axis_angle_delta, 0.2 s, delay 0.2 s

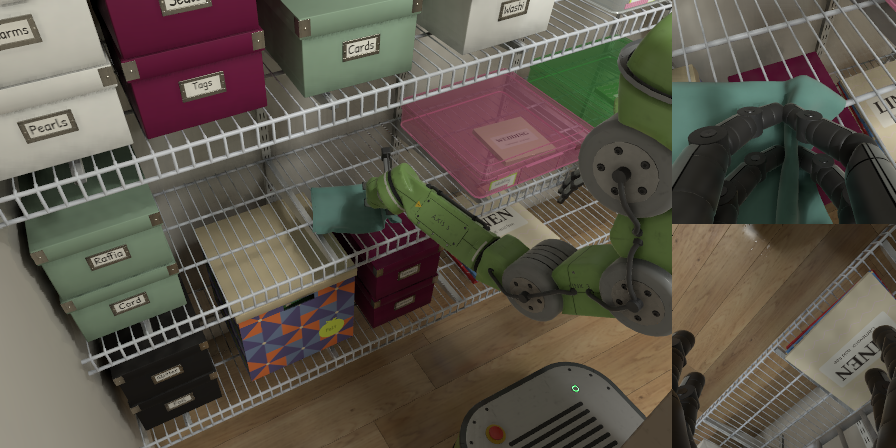R 400 -284 623, 0 0 -100, 72 69 0, 126, tips 18 -74 147, 18 74 147, -18 74 147, -18 -74 147. L 599 204 691, 67 -26 -69, -37 -93 0, 0, tips 18 4 148, 18 -7 148, -18 -4 148, -18 12 147. Camera -180 716 1532, 63 -32 -71, -46 -89 0

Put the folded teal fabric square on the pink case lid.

right position: 0.0 0.0 0.0; thumb: 0.0 0.0 0.0; middle: 0.0 0.0 0.0; ring: 0.0 0.0 0.0
left position: -0.2 -1.4 4.0; rotation: -0.37 -0.93 0.07 7.8; gripper: 0.0; thumb: 0.0 -0.7 -0.3; index: 0.0 1.1 -0.5; middle: 0.0 1.0 -0.5; ring: 0.0 -0.9 -0.3
